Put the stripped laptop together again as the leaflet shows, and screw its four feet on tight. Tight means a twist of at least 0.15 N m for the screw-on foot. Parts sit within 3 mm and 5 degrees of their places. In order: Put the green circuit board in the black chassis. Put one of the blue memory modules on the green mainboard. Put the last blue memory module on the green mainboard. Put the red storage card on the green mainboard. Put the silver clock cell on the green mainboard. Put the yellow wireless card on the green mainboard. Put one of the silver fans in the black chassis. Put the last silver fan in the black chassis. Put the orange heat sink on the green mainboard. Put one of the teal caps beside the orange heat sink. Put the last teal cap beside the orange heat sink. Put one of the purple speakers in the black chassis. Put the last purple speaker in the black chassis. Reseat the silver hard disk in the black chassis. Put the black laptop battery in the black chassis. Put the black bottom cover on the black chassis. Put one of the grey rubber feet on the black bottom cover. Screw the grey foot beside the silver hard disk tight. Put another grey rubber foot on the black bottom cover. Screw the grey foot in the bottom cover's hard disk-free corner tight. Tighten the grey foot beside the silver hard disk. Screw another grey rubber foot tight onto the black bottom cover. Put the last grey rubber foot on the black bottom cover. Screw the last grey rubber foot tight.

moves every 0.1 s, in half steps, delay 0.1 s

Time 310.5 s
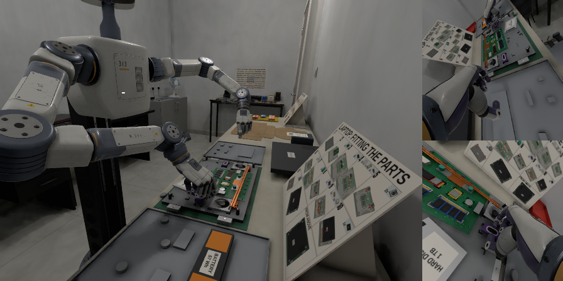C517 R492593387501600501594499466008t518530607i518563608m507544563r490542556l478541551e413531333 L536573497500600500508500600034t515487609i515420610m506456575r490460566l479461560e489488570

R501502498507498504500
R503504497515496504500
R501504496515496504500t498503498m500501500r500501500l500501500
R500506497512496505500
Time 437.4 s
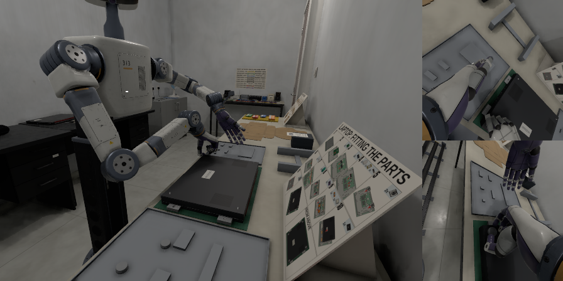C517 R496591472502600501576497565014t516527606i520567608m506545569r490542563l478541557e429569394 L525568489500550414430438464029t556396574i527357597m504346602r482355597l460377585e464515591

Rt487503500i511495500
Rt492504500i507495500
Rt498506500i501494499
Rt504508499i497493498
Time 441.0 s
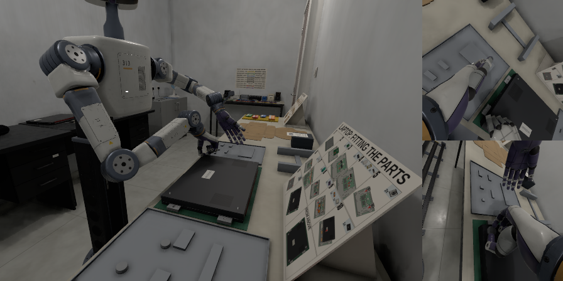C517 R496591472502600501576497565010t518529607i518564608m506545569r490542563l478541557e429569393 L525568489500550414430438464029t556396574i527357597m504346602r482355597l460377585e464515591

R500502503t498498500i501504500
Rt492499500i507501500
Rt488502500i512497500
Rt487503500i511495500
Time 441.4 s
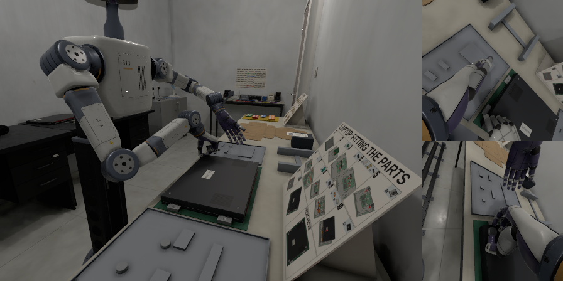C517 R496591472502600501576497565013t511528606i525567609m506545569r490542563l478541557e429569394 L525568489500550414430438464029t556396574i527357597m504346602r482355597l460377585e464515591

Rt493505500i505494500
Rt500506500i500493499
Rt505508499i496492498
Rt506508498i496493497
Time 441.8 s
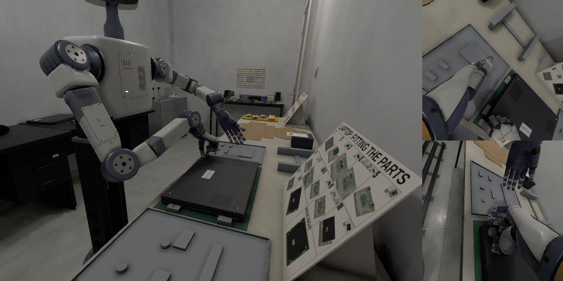C517 R496591472502600501576497565003t505533607i529558608m506545569r490542563l478541557e429569393 L525568489500550414430438464029t556396574i527357597m504346602r482355597l460377585e464514591

Rt506505498i497496498
Ri496497498
Rt507504498i495497498
Rt508504498i495497498
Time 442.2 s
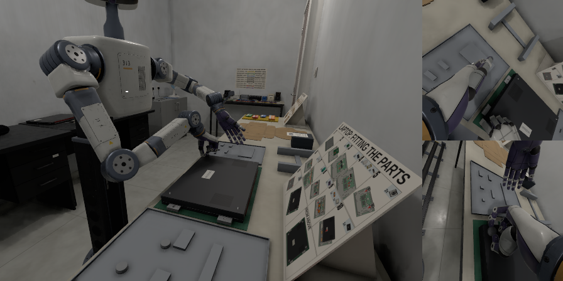C517 R496591472502600501576497565004t507533607i526560609m506545569r490542563l478541557e429569393 L525568489500550414430438464029t556396574i527357597m504346602r482355597l460377585e464514591

Rt509503497i495496497
Rt509504497i495496497
Rt508504497i495495497
Rt507504496
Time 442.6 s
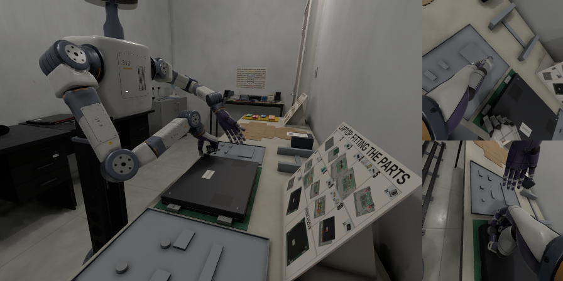C517 R496591472502600501576497565008t514531608i520563609m506545569r490542563l478541557e429569393 L524568489500550414430438464029t556396574i527357597m504346602r482355597l460377585e464514591

hold
Rt503498499i499502500
Rt502497499i499505500
Rt500497499i500504500
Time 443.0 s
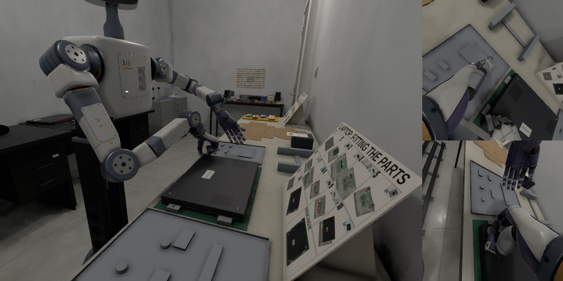C517 R496591472502600501576497565011t518529607i517565609m506545569r490542563l478541557e429569393 L525568489500550414430438464029t556396574i527357597m504346602r482355597l460377585e464515591

Rt495499499i505502499
Rt490501500i510498500
Rt487503500i512496500
Rt491504500i508495500
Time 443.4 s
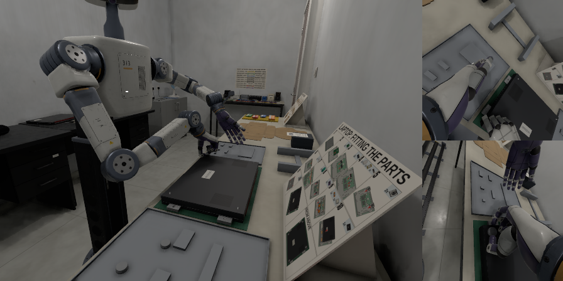C517 R496591472502600501576497565012t508528606i527565609m506545569r490542563l478541557e429569394 L525568489500550414430438464029t556396574i527357597m504346602r482355597l460377585e464515591

Rt497505499i502494499
Rt503507499i497493498
Rt505508499i495492498
Rt506506499
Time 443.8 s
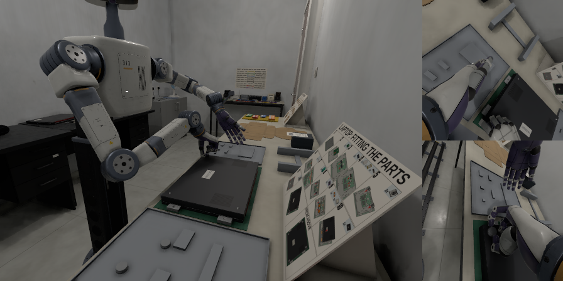C517 R496591472502600501576497565003t505533606i528558608m506545569r490542563l478541557e429569393 L525568489500550414430438464029t556396574i527357597m504346602r482355597l460377585e464514591

Ri497496499
Rt507504498i496497498
Rt508504498i496497498
Rt509504497i495497497
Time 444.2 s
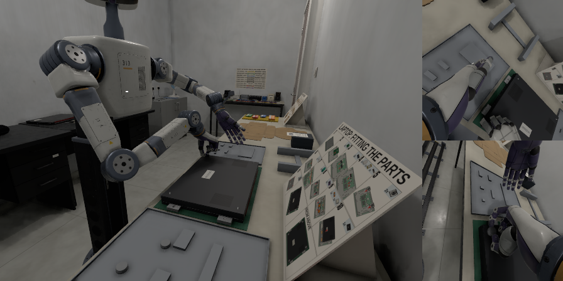C517 R496590472502600501576497565005t508533607i526560609m506545569r490542563l478541557e429569393 L524568489500550414430438464029t556396574i527357597m504346602r482355597l460377585e464514591

Rt509504497i494496497
Rt509504497
Rt508504496i496494497
Rt507505496i498494497
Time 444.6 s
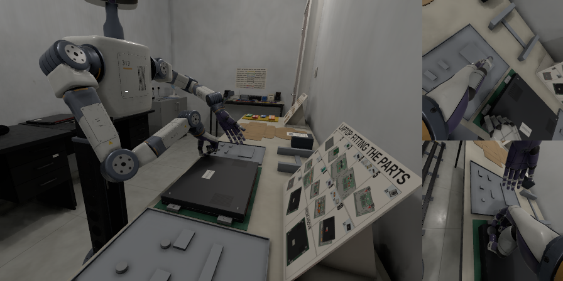C517 R496590472502600501576497565008t515531608i519563609m506545569r490542563l478541557e429569393 L524568489500550414430438464029t556396574i527357597m504346602r482355597l460377585e464515591

Rt504499498i499501499
Rt503498498i500504499
Rt501497499
Rt497498499i502503500
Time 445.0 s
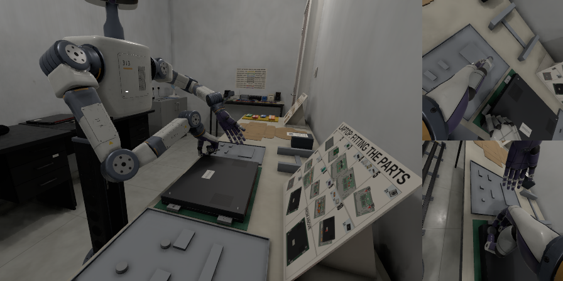C517 R496591472502600501576497565012t518528606i518566608m506545569r490542563l478541557e429569393 L525568489500550414430438464029t556396574i527357597m504346602r482355597l460377585e464515591

Rt491500500i508500500
Rt487502500i511497500
Rt488503500i510495500
Rt494505500i504494500
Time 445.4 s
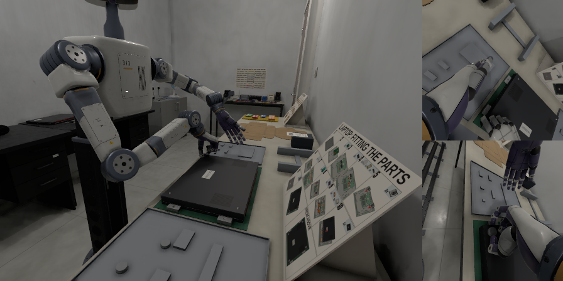C517 R496591472502600501576497565010t506529606i529564608m506545569r490542563l478541557e429569394 L525568489500550414430438464029t556396574i527357597m504346602r482355597l460377585e464514591

Rt501507499i499493499
Rt506508499i496492498
Rt507506499i496494498
hold
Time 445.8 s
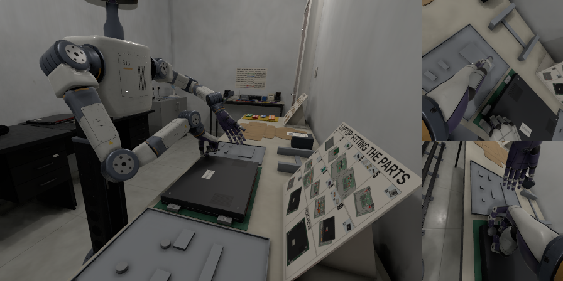C517 R496591472502600501576497565003t506533607i528558608m506545569r490542563l478541557e429569393 L525568489500550414430438464029t556396574i527357597m504346602r482355597l460377585e464514591

Rt506505498i496496498
Rt507504498i496497498
Rt508504497i495497497
Rt509504497i494497497
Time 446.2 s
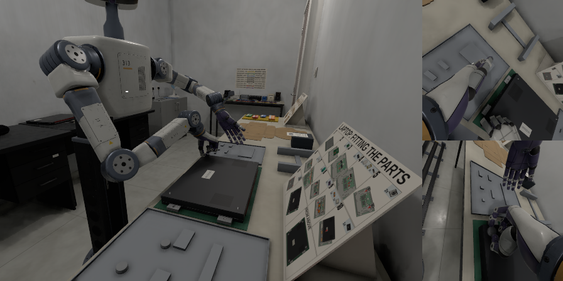C517 R496591472502600501576497565005t508533608i525561609m506545569r490542563l478541557e429569393 L524568489500550414430438464029t556396574i527357597m504346602r482355597l460377585e464514591

Rt509504496i494496497
Rt509504496i495495497
Rt508505496
Rt505499499i499499500
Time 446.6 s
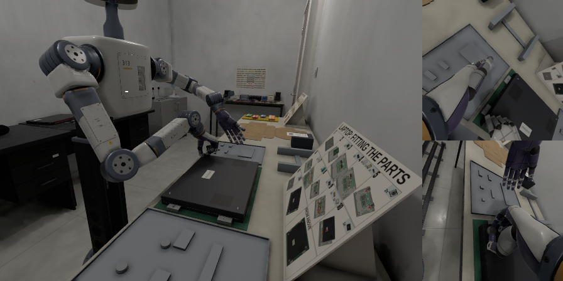C517 R496591472502600501576497565009t516531608i518564609m506545569r490542563l478541557e429569393 L525568489500550414430438464029t556396574i527357597m504346602r482355597l460377585e464515591

Rt503498499i500502500
Rt502497499i500504500
R499502504t499498499i501504500
Rt493499500i506501500
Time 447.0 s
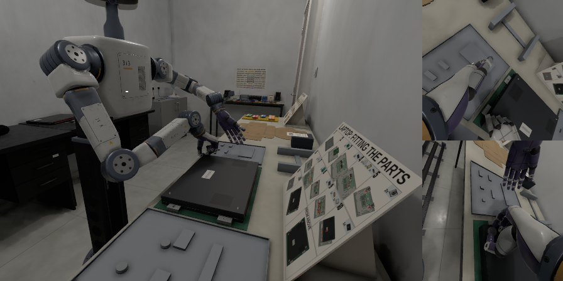C517 R496591472502600501576497565013t519528607i518567609m506545569r490542563l478541557e429569394 L525568489500550414430438464029t556396574i527357597m504346602r482355597l460377585e464515591

Rt488501500i510498500
Rt487503500i511495500
Rt492504499i507495499
Rt498506499i501494499
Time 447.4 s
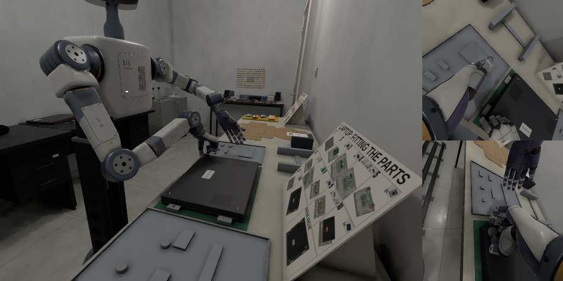C517 R496591472502600501576497565009t505530606i530563608m506545569r490542563l478541557e429569394 L525568489500550414430438464029t556396574i527357597m504346602r482355597l460377585e464515591

Rt504508499i497493498
Rt505508499i495492498
Rt506506499i496495499
R502502501
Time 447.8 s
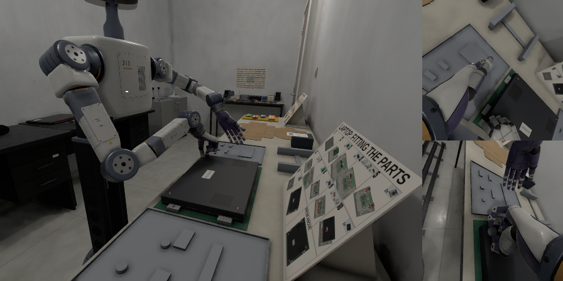C517 R496591472502600501576497565004t505533607i528558608m506545569r490542563l478541557e429569394 L524568489500550414430438464029t556396574i527357597m504346602r482355597l460377585e464514591

Rt506505498i496496498
Rt506505497i496497497
Rt507505497
Rt507505497i496496497
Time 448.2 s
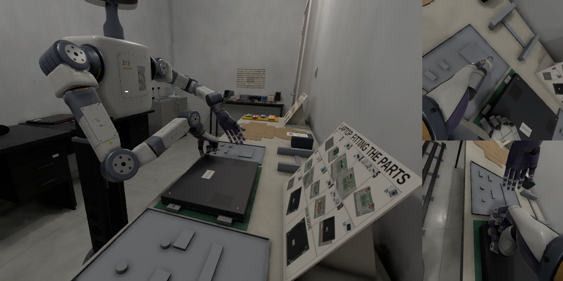C517 R496591472502600501576497565006t508532608i525561609m506545569r490542563l478541557e429569393 L524568489500550414430438464029t556396574i527357597m504346602r482355597l460377585e464514591

Rt507504497i496495497
Rt506505497
Rt505505497i497494497
Rt501499498i500501499
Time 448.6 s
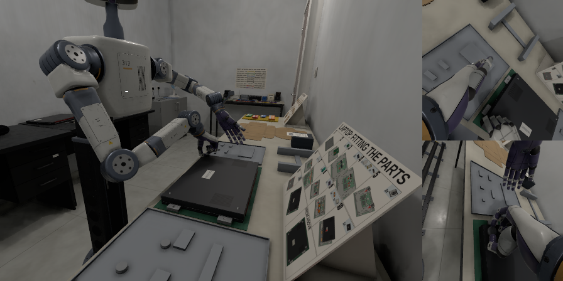C517 R496591472502600501576497565008t513531608i522563609m506545569r490542563l478541557e429569393 L524568489500550414430438464029t556396574i527357597m504346602r482355597l460377585e464515591

Rt500498498i501504499
Rt498498499
Rt496499500i503502500
Rt493501500i506499500
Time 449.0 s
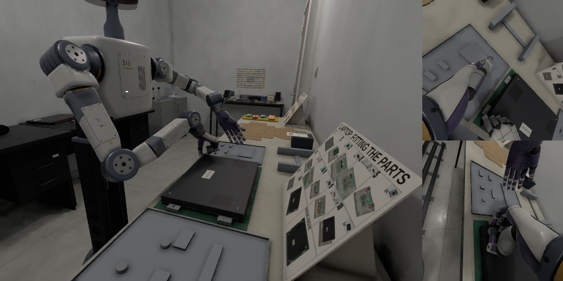C517 R496591472502600501576497565012t512528607i523566608m506545569r490542563l478541557e429569394 L525568489500550414430438464029t556396574i527357597m504346602r482355597l460377585e464515591

Rt492502500i508496500
Rt493503500i505496500
Rt498504499i501495499
Rt503506499i497494499
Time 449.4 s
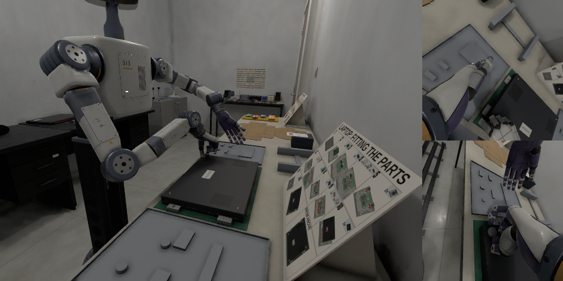C517 R496591472502600501576497565007t504531606i530562608m506545569r490542563l478541557e429569394 L525568489500550414430438464029t556396574i527357597m504346602r482355597l460377585e464514591

Rt506508498i496492498
Rt506506499i496494498
hold
hold
Rt505505498i497496498
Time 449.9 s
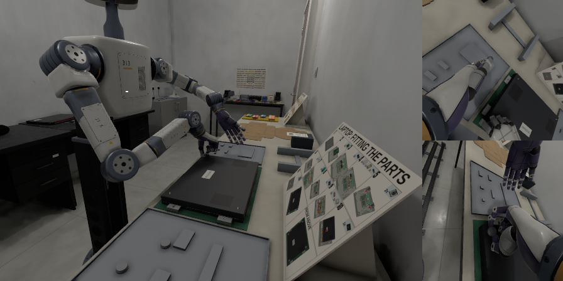C517 R496591472502600501576497565004t506533607i528559608m506545569r490542563l478541557e429569393 L525568489500550414430438464029t556396574i527357597m504346602r482355597l460377585e464514591

hold
Rt506505498
hold
hold
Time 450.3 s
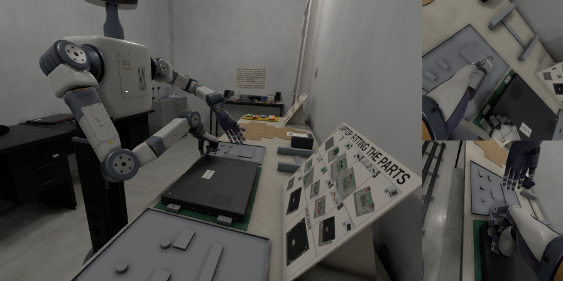C517 R496591472502600501576497565004t507533607i527559609m506545569r490542563l478541557e429569393 L525568489500550414430438464029t556396574i527357597m504346602r482355597l460377585e464514591

hold
Rt501500499i500501500
Rt499498499i501503500
Rt498497499i502504500
hold
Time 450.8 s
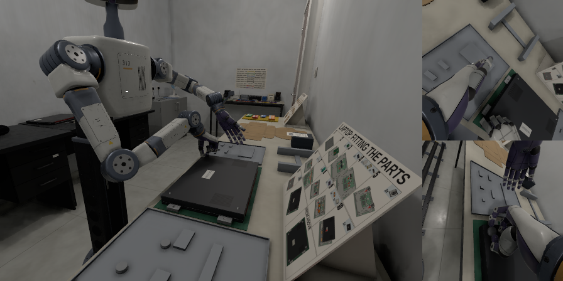C517 R496591472502600501576497565006t506532607i528561609m506545569r490542563l478541557e429569394 L525568489500550414430438464029t556396574i527357597m504346602r482355597l460377585e464515591

Rt498499500i502501500
Ri502500500
Rt498501500
Rt500502500i500498500
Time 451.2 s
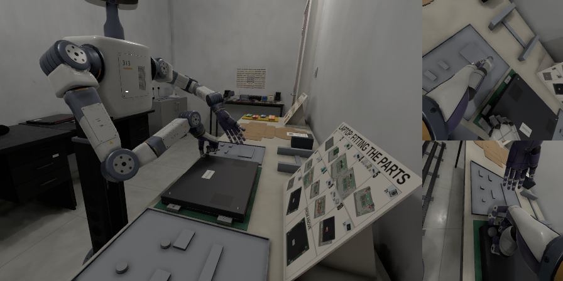C517 R496591472502600501576497565009t504530606i530563609m506545569r490542563l478541557e429569394 L525568489500550414430438464029t556396574i527357597m504346602r482355597l460377585e464515591

Rt503505499i498495499
Rt506508499i496492498
Rt506508498i496493497
Rt506506499
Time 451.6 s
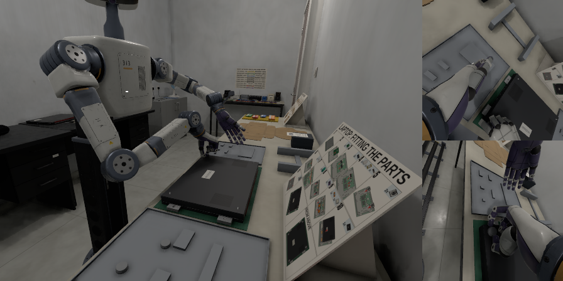C517 R496591472502600501576497565004t505533607i529558608m506545569r490542563l478541557e429569393 L525568489500550414430438464029t556396574i527357597m504346602r482355597l460377585e464514591

Ri496496498
hold
hold
hold
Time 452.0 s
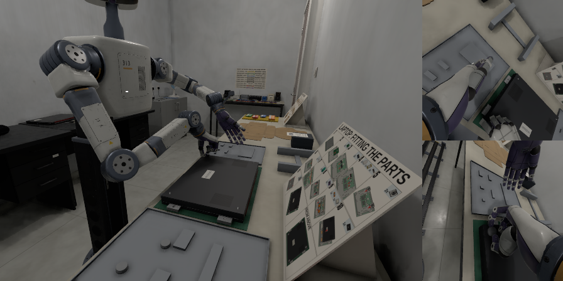C517 R496591472502600501576497565004t506533608i527559609m506545569r490542563l478541557e429569393 L525568489500550414430438464029t556396574i527357597m504346602r482355597l460377585e464514591

hold
hold
Rt505505497
hold
Rt503504498i499497498
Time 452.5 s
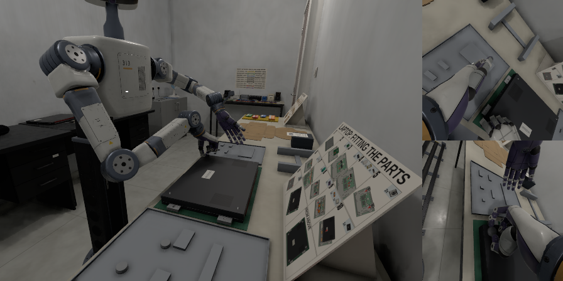C517 R496591472502600501576497565004t506533608i527559609m506545569r490542563l478541557e429569393 L525568489500550414430438464029t556396574i527357597m504346602r482355597l460377585e464515591

Rt500500499i502501499
Rt497498499i503503500
Rt499497499i501504500
Rt504496499i497505500
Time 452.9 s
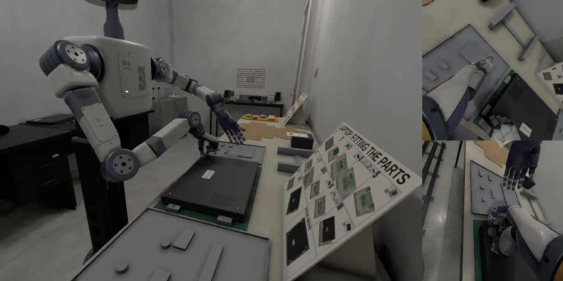C517 R496591472502600501576497565007t505531606i530562609m506545569r490542563l478541557e429569394 L525568489500550414430438464029t556396574i527357597m504346602r482355597l460377585e464515591

Rt509497500i492505500
Rt511497500i490504500
Rt499500500i501500500
Rt501499500i499501500m500499503r500499501l500500501
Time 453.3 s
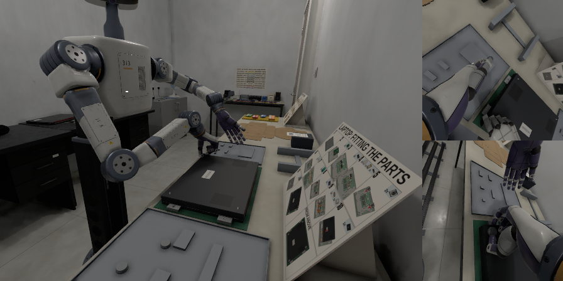C517 R496591472502600501576497565014t514527606i522567609m506545569r490542563l478541557e429569394 L525568489500550414430438464029t556396574i527357597m504346602r482355597l460377585e464514591

Rt503498500i496501499m500499504r500500502l501499503
Rm500499504r500500502
Rt504505500i497495499r500498503
Rt502505500
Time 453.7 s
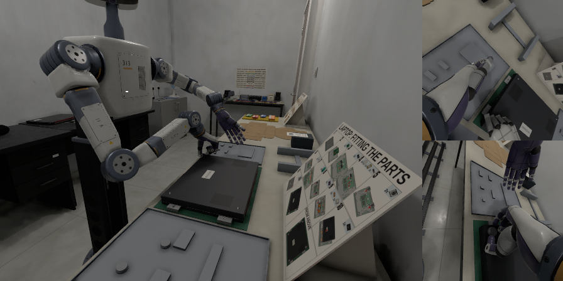C517 R496591472502600501576497565013t517527606i518567608m506544574r490541565l479540560e429569394 L525568489500550414430438464029t556396574i527357597m504346602r482355597l460377585e464514591

Ri500495500r500499501
Rt500498500i500495501
Rt500499499i500499499
Rt501502498i501497498m500500498r500500498l500500498
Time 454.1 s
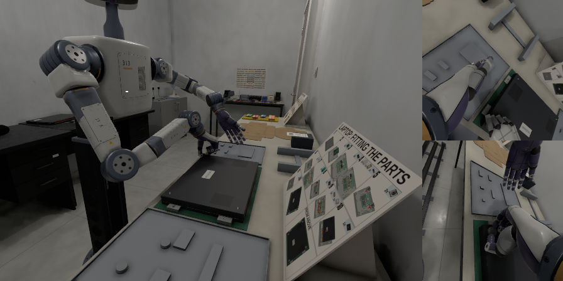C517 R496591472502600501576497565011t517527607i518562608m506544574r490540566l479539560e429569394 L525568489500550414430438464029t556396574i527357597m504346602r482355597l460377585e464514591

Rt501504498i501497497m500500497r500500497
Ri500497499m500500497l501500497
Rt500503499i500496499m500500497r500500497
Ri501495498m500500497r500500497l501500498
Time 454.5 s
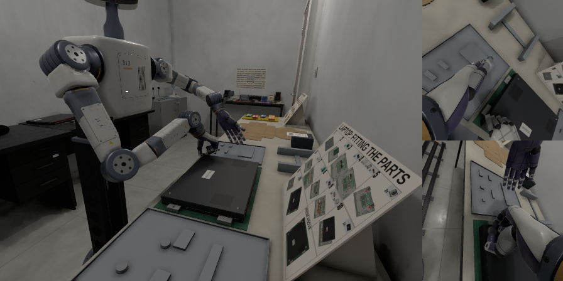C517 R496591472502600501576497565009t518529606i518563608m506544570r490540563l479540557e429569393 L525568489500550414430438464029t556396574i527357597m504346602r482355597l460377585e464514591

Rt500503499m500500497r500500497l500500498
Rm500500497r500500497l500500498
Rm500500497l500500498
Rt499503498m500500497r500501497l500501498
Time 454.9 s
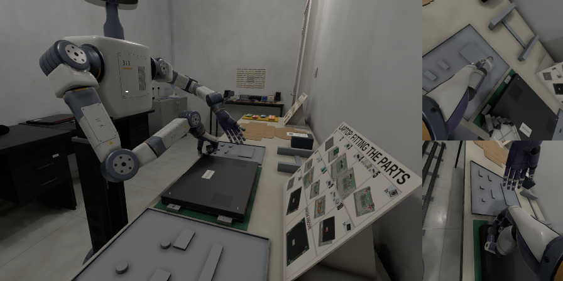C517 R496591472502600501576497565009t518529607i518563608m506544566r490540560l479540554e429569393 L525568489500550414430438464029t556396574i527357597m504346602r482355597l460377585e464515591

hold
Rm500501498r500501498l500501498
hold
hold
Rm500501499r500501499l500501499
hold
hold
Rr499502499
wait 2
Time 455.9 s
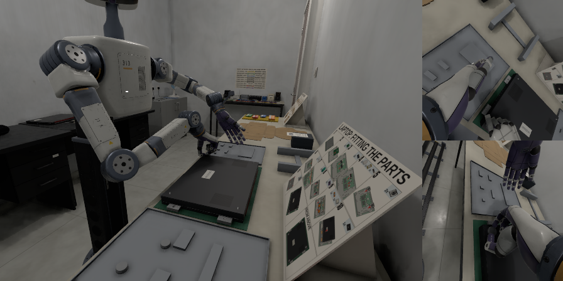C517 R496591472502600501576497565010t518529607i518563608m506546563r490543556l478542551e429569393 L525568489500550414430438464029t556396574i527357597m504346602r482355597l460377585e464515591

Rt500503499i500498499m500500501r500499501l500500501
Rt500498500i500504500m500500502r501498502l500499502
Rt499497500i501505500m500500503r501499503
Rt495498500i505504500l501499502
Rt490500500i510499500m500500502r500500502
Rt488503500i512496500m500500502l501500502
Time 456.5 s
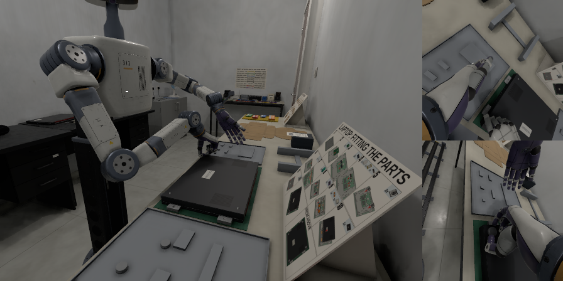C517 R496591472502600501576497565014t513527607i524567608m506545566r491542559l478541554e429569394 L525568489500550414430438464029t556396574i527357597m504346602r482355597l460377585e464515591

Rt491504500i507495500r500499502
Rt497505500i501494500m500500502
Rt503507499i497493498
Rt506508499i496492498
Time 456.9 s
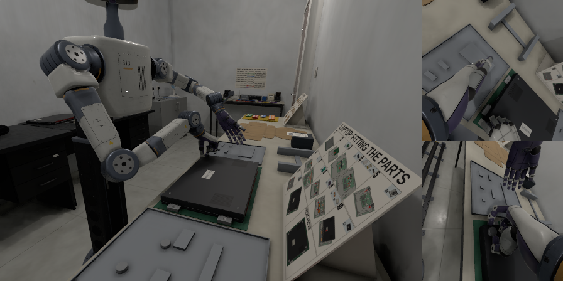C517 R496591472502600501576497565006t505532607i529560608m506545568r491541561l479541555e429569394 L525568489500550414430438464029t556396574i527357597m504346602r482355597l460377585e464514591

Rt506506498i496495498l500500501
Rt506505498r500500501
Rt507504498i496497498
Rt508504498i496497498
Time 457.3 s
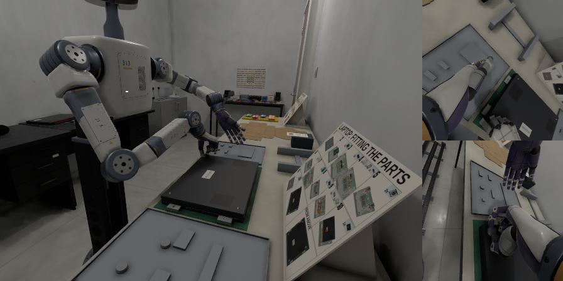C517 R496591472502600501576497565005t507532608i527560608m506545569r491541562l479541556e429569393 L525568489500550414430438464029t556396574i527357597m504346602r482355597l460377585e464514591

Rt509504497i495497497m500500501
Rt509504496i494496497
Rt508504496i494495497
Rt507505496
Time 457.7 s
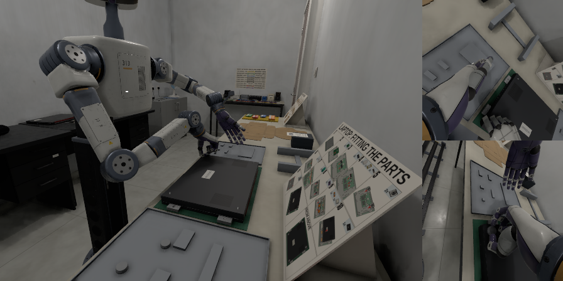C517 R496591472502600501576497565008t515531608i520563608m506545569r491541562l479541556e429569393 L525568489500550414430438464029t556396574i527357597m504346602r482355597l460377585e464515591

Rt505505497
Rt503498499i499501499
Rt503497499i499504500
Rt502497499i499505500
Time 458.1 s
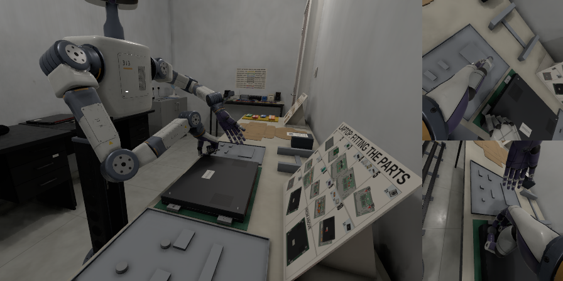C517 R496591472502600501576497565011t519528607i518564608m506545570r491541562l479541556e429569393 L525568489500550414430438464029t556396574i527357597m504346602r482355597l460377585e464515591

Rt497498500i502503500
Rt491500500i508500500
Rt486502500i512497500
Rt487503500i510496500
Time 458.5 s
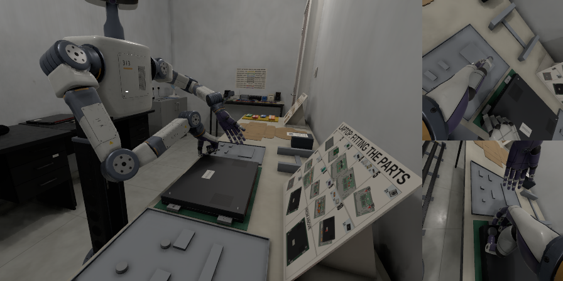C517 R496591472502600501576497565013t511528606i526566608m506545570r491541562l479541556e429569394 L525568489500550414430438464029t556396574i527357597m504346602r482355597l460377585e464515591

Rt494504500i505495500
Rt501507500i499493499
Rt505508499i496492498
Rt506506499i495493498
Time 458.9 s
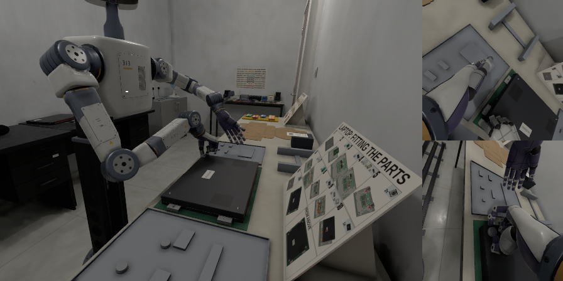C517 R496591472502600501576497565004t506533607i528558607m506545570r491541562l479541556e429569393 L525568489500550414430438464029t556396574i527357597m504346602r482355597l460377585e464514591

Rt506505498
Rt506504498i496497498
Rt507504498
Rt508504497i495497497
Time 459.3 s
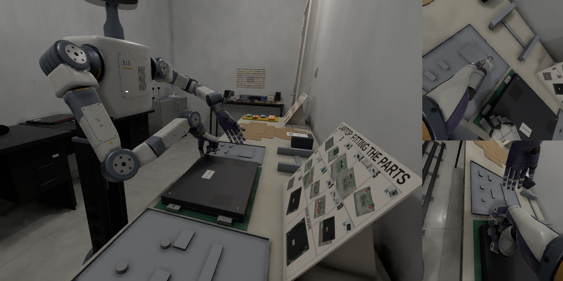C517 R496591472502600501576497565005t508532608i526560608m506545570r491541562l479541556e429569393 L525568489500550414430438464029t556396574i527357597m504346602r482355597l460377585e464514591

Rt509504497i495497497
Rt509504497i495496497
Rt508504496i496495497
Rt506505497
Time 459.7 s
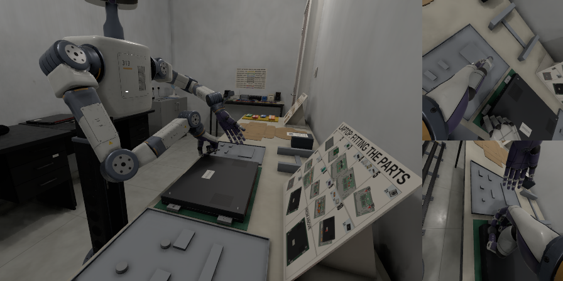C517 R496591472502600501576497565008t516531607i520563608m506545570r491541562l479541556e429569393 L524568489500550414430438464029t556396574i527357597m504346602r482355597l460377585e464515591

Rt503499499i498500500
Rt502498499i498503500
Rt502497499i499505500
Rt500497499i501504499
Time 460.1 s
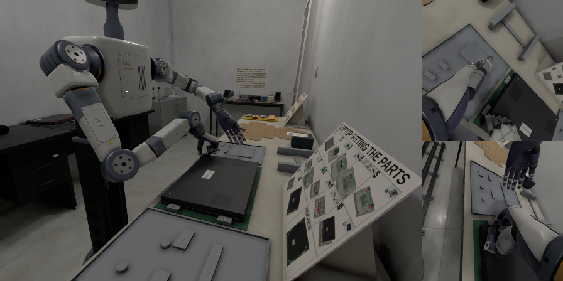C517 R496591472502600501576497565012t519528607i517566608m506545570r491541562l479541556e429569393 L525568489500550414430438464029t556396574i527357597m504346602r482355597l460377585e464515591

Rt494499500i506501500
Rt488501500i511498500
Rt486503500i511496500
Rt491504500i507495500
